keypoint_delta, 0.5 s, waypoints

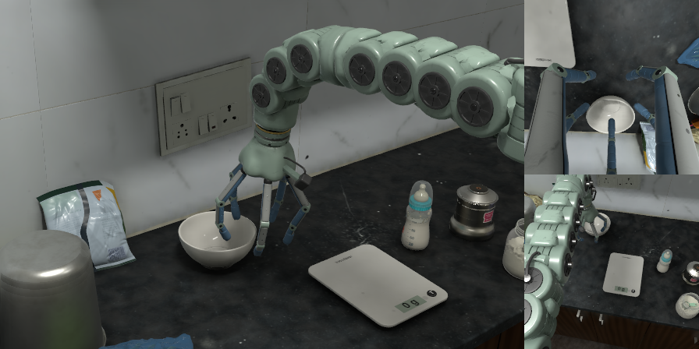R 17 759 1254, -10 99 12, -97 -12 23, 97, tips 0 -57 192, 51 -16 192, 31 43 191, -31 43 191, -51 -16 192. Camera 884, 2 46 89, 100 -4 0

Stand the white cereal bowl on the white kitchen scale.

R499516503505502500492498504t500499500i504498500m503504500r497504500l496498500
